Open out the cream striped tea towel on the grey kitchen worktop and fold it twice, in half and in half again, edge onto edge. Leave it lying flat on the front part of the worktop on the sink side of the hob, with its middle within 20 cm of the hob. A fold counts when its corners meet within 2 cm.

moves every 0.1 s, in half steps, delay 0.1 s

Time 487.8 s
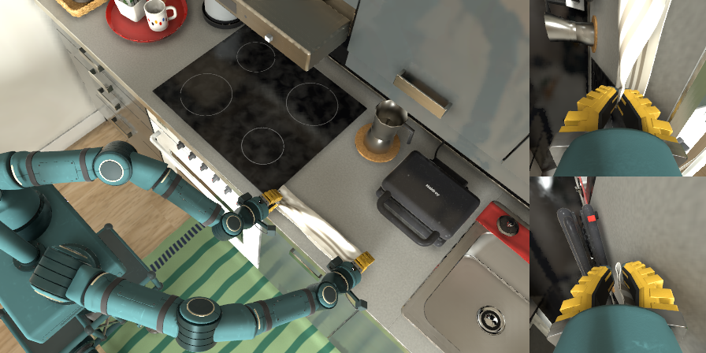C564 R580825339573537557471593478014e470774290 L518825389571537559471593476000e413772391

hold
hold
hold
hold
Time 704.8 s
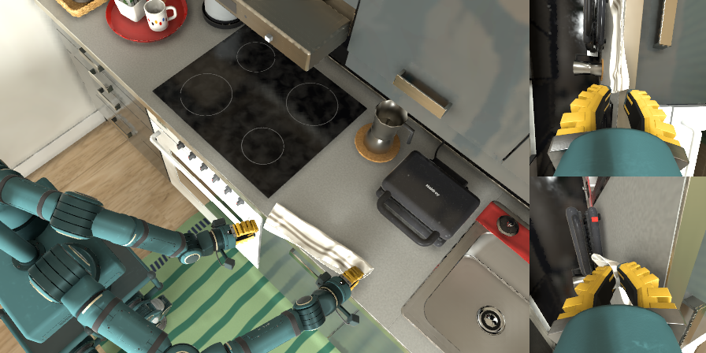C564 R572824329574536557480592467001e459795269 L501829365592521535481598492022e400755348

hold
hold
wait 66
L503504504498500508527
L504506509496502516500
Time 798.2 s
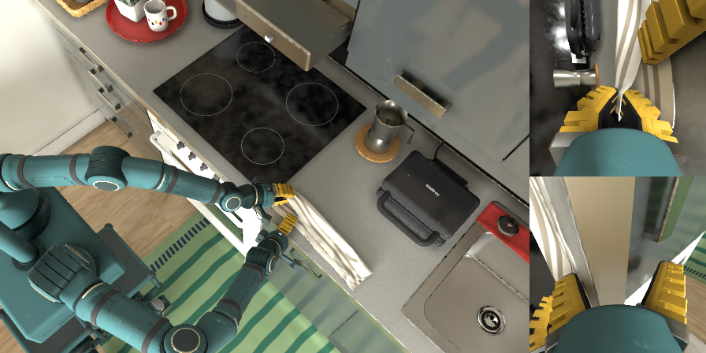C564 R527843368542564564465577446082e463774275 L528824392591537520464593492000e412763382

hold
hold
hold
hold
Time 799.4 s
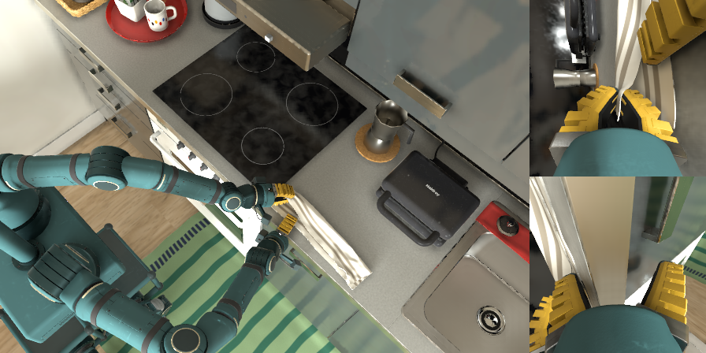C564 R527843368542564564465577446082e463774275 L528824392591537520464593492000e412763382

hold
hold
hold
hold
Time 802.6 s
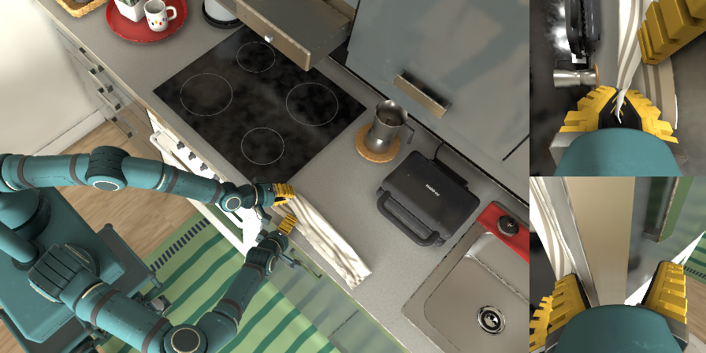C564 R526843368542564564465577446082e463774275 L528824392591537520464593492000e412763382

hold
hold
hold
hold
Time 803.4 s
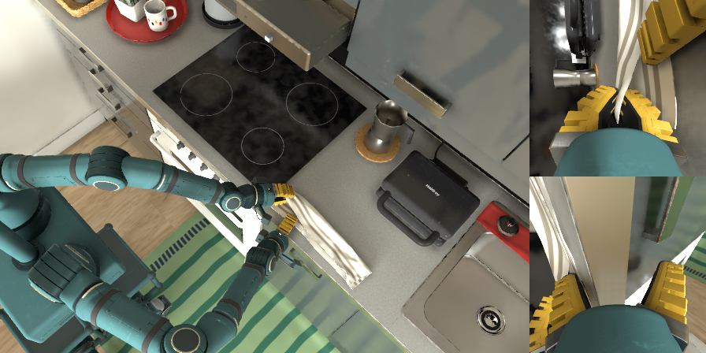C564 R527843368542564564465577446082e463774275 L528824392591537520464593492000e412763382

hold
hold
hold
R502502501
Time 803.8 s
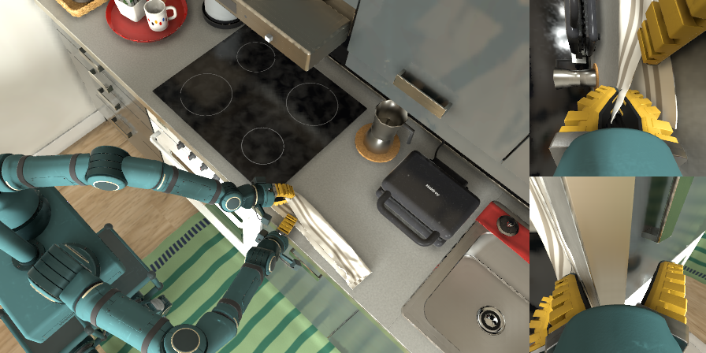C564 R526843368542564564465577446082e463774275 L528824392591537520464593492000e412763382

L498500499
R500504500 L497500496499500502500
L492500494500502504500
L485502490499506506500
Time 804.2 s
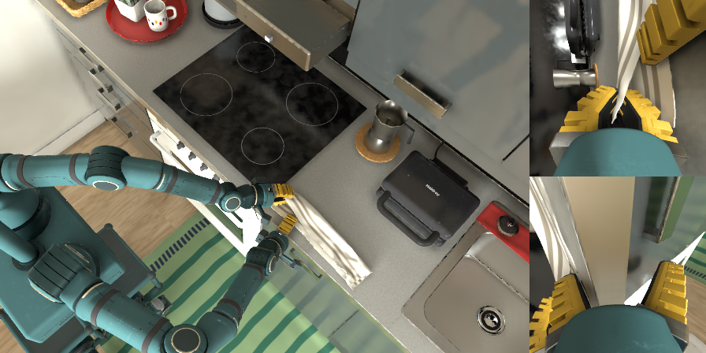C564 R527843368542564564465577446083e463774275 L528824391590538520463592492000e412762382

L482502488498506508500
L482502488497506510500
L483502484499506511500
L483502489499506511500
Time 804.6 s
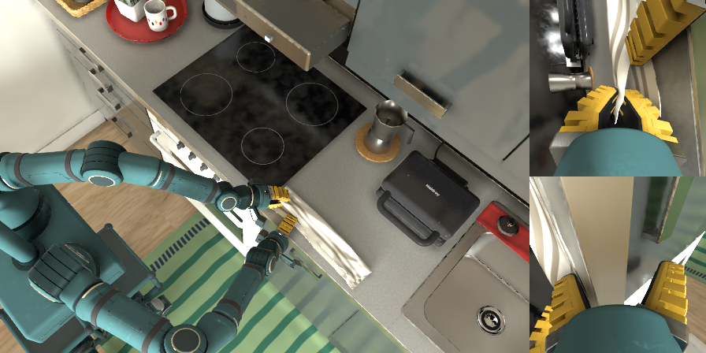C564 R527843368542564564465577446083e463775275 L524825389589544516457590492000e411758383

L483504489499504511500
L483504489497504510500
L487504491498502508500
L491502495499502506500
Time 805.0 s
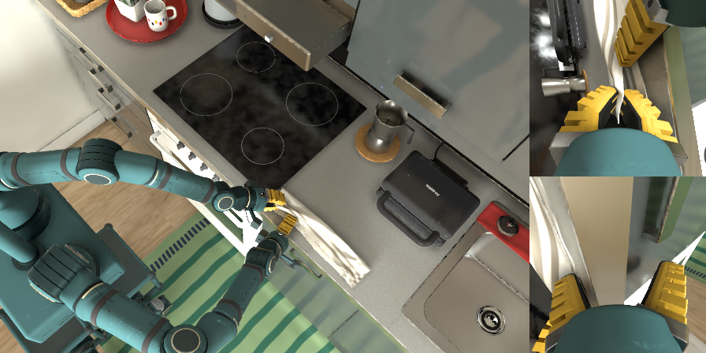C564 R527843368542564564465577447083e463775275 L521825386586550512451587493000e409754382

L496502495
hold
hold
hold
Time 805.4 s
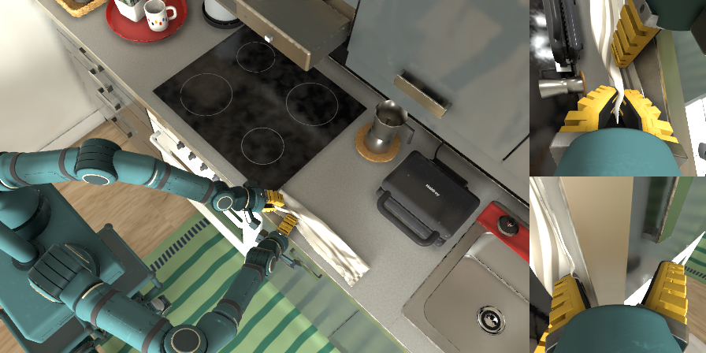C564 R527843368542564564465577446083e463775275 L520825386585552512449586493000e409753381

hold
hold
L500502500
hold
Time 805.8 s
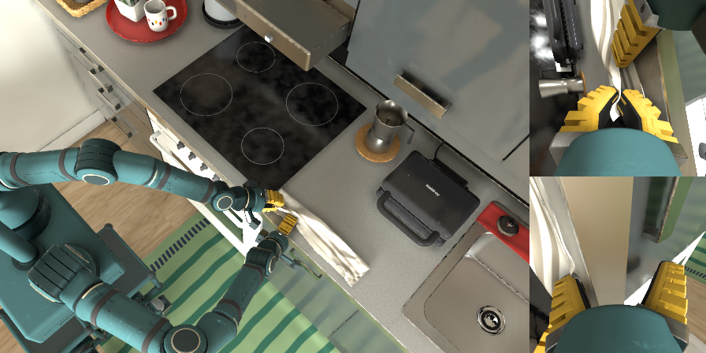C564 R527843368542564564465577446083e463775275 L520825386585551512449586493000e409753381

hold
hold
hold
hold
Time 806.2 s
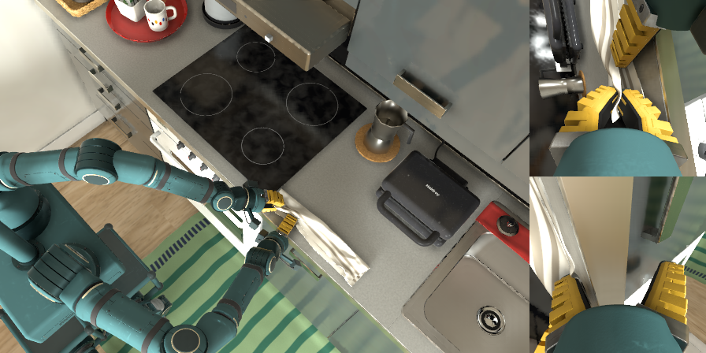C564 R527843368542564564465577446083e463775275 L520826386585551512449586493000e409753382

L500500500
hold
hold
hold
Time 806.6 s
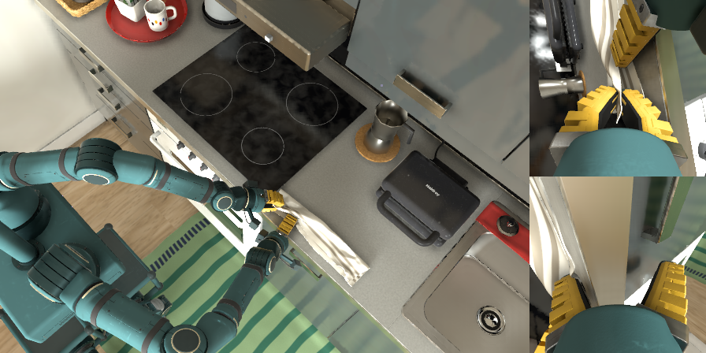C564 R527843368542564564465577446083e463775275 L520825386585551512449586493000e409753382

hold
hold
hold
hold
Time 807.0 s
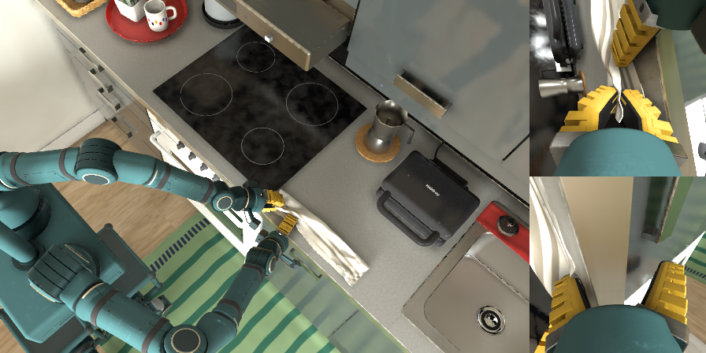C564 R527843368542564564465577446083e463775275 L520825386585551512449586493000e409753382

hold
hold
hold
hold
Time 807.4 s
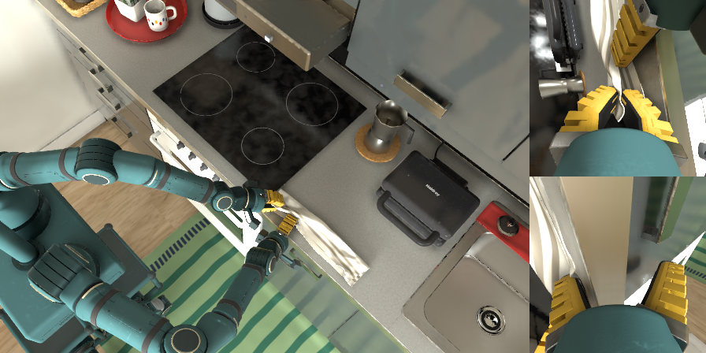C564 R527843368542564564465577446083e463775275 L520825386585551512449586493000e409753382

hold
hold
hold
hold
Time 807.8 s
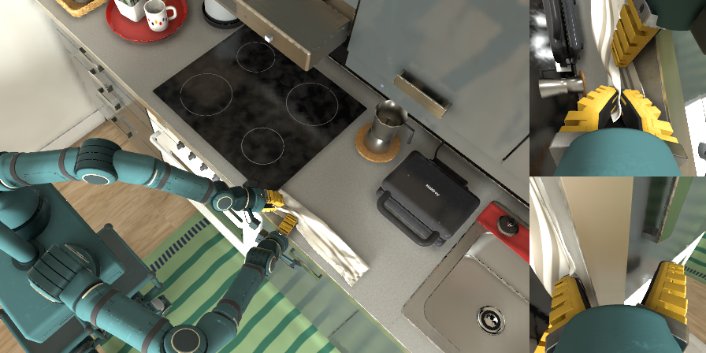C564 R527843368542564564465577446083e463775275 L520825386585551512449586493000e409753382

hold
hold
hold
hold
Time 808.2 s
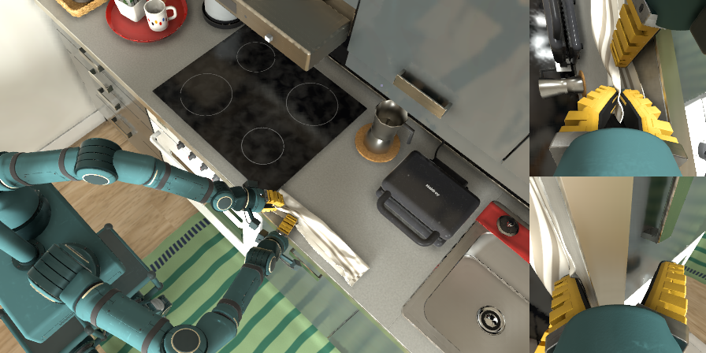C564 R527843368542564564465577446083e463775275 L520825386585551512449586493000e409753382

hold
hold
hold
hold
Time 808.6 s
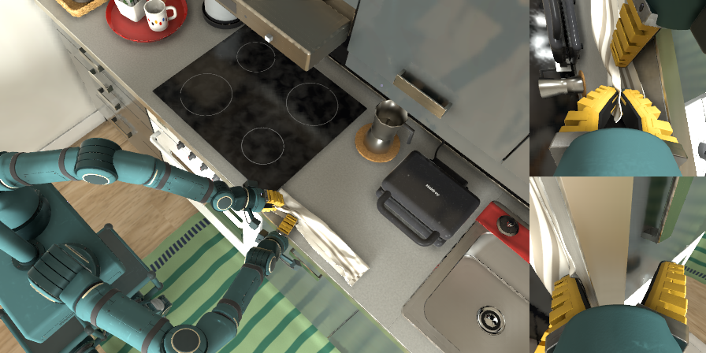C564 R527843368542564564465577446083e463775275 L520825386585551512449586493000e409753382

hold
hold
hold
hold
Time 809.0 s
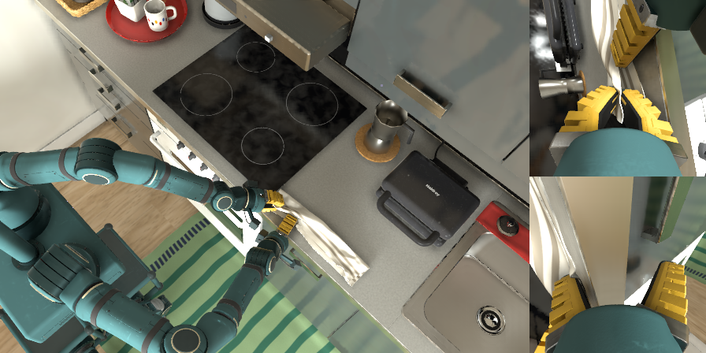C564 R527843368542564564465577446083e463775275 L520826386585551512449586493000e409753382

hold
hold
hold
hold
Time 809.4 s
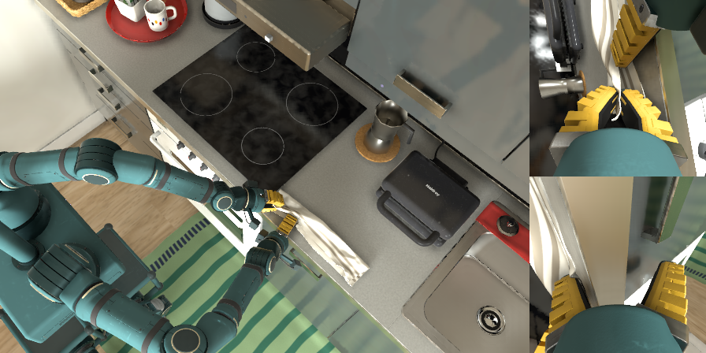C564 R527843368542564564465577446083e463775275 L520825386585551512449586493000e409753382

hold
hold
hold
hold
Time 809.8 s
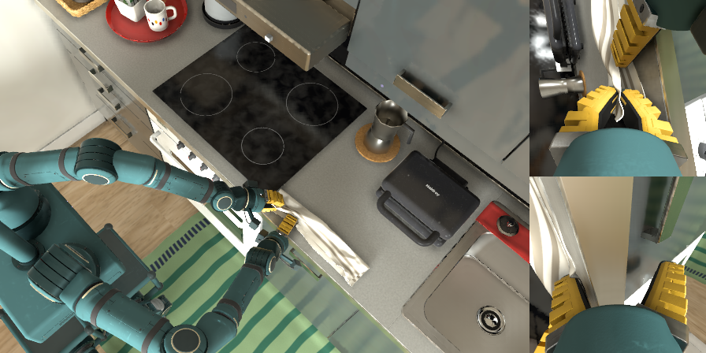C564 R527843368542564564465577446083e463775275 L520825386585551512449586493000e409753382

hold
hold
hold
hold
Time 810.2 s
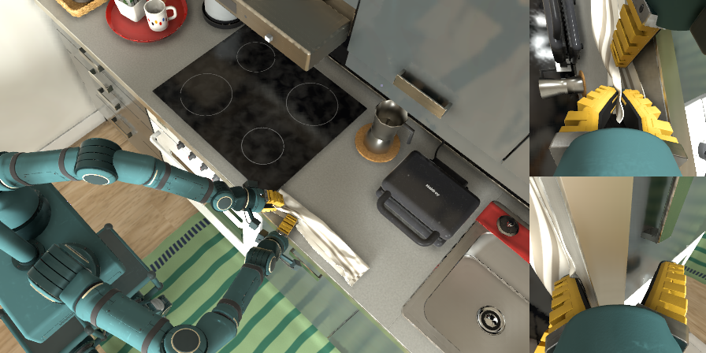C564 R527843368542564564465577446083e463775275 L520825386585551512449586493000e409753382

hold
hold
hold
hold
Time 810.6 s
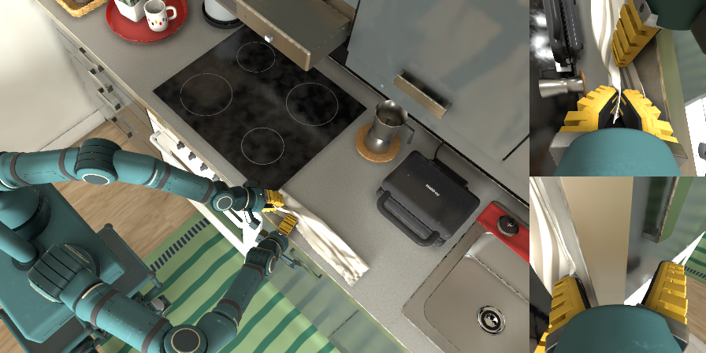C564 R527843368542564564465577446083e463775275 L520825386585551512449586493000e409753382

hold
hold
hold
hold
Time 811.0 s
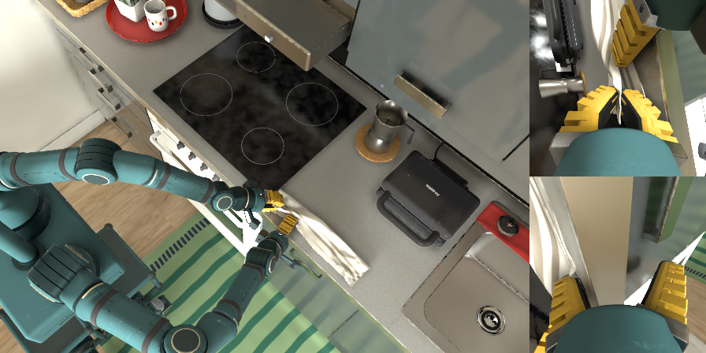C564 R527843368542564564465577446083e463775275 L520825386585551512449586493000e409753382

hold
hold
hold
hold
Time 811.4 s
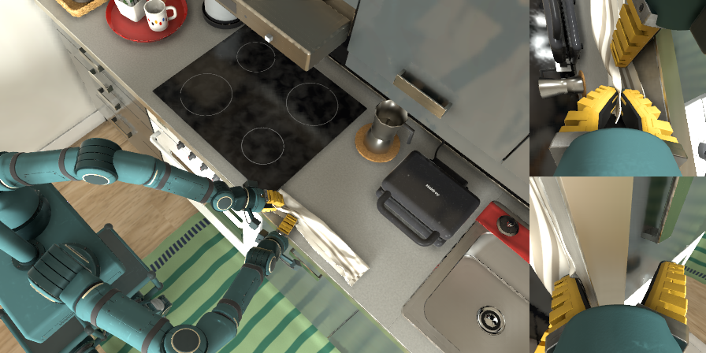C564 R527843368542564564465577446083e463775275 L520826386585551512449586493000e409753382

hold
hold
hold
hold
hold
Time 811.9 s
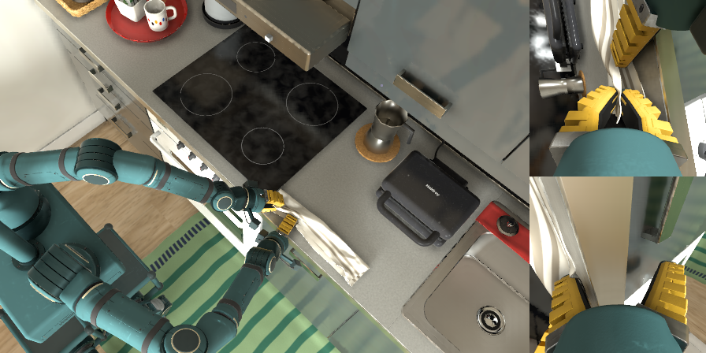C564 R527843368542564564465577446083e463775275 L520825386585551512449586493000e409753382

hold
hold
hold
hold
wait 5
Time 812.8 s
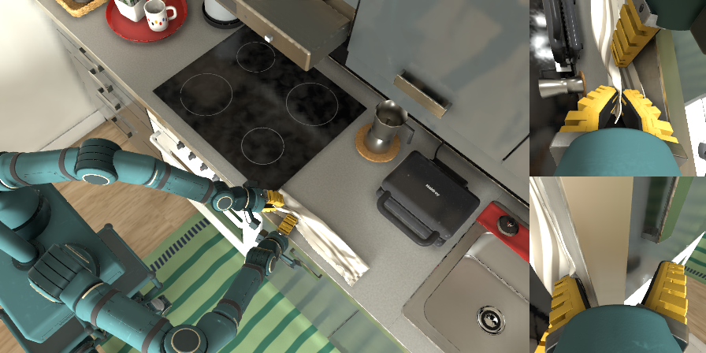C564 R527843368542564564465577446083e463775275 L520825386585551512449586493000e409753382

hold
hold
hold
hold
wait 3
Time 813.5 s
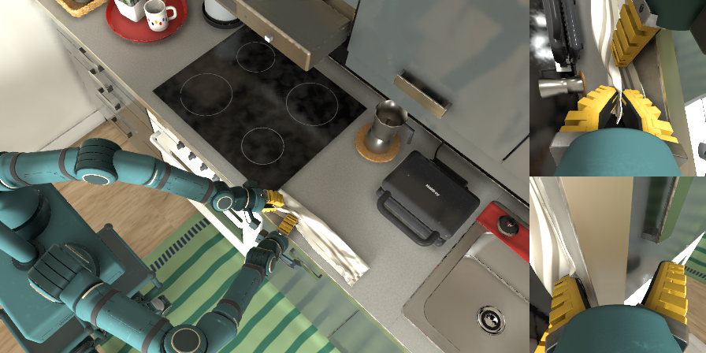C564 R527843368542564564465577446083e463775275 L520825386585551512449586493000e409753382

hold
hold
L499500497
L497500496
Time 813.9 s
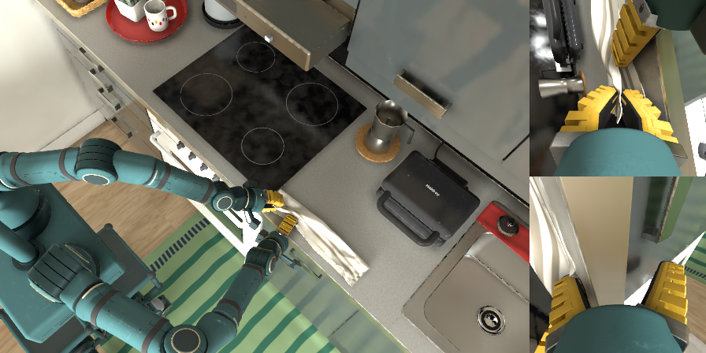C564 R527843368542564564465577446083e463775275 L520825386585551512449586493000e409753382

L497500494501498498500
L497500494
L495500493501498498500
hold
